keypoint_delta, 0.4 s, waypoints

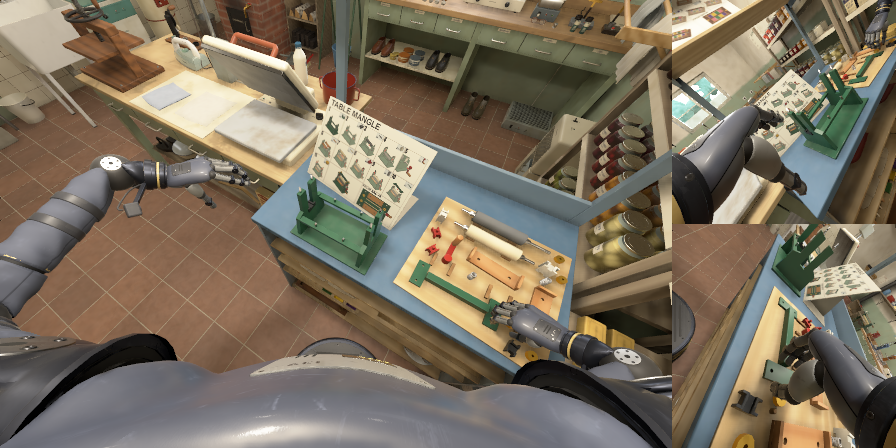R 447 685 99, 5 98 18, -71 -9 70, 37, tips 15 21 125, 21 73 125, 4 73 126, -12 73 122, -28 75 110. L -282 495 398, 41 90 15, -84 44 -33, 96, tips 15 12 123, 21 -106 124, 4 -106 125, -13 -107 122, -28 -104 102. Base. Camera 747, 0 85 52, 100 0 0

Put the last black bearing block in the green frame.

R520492450510496504517500498t500500500m500500500r500500500l500500500 L500500500
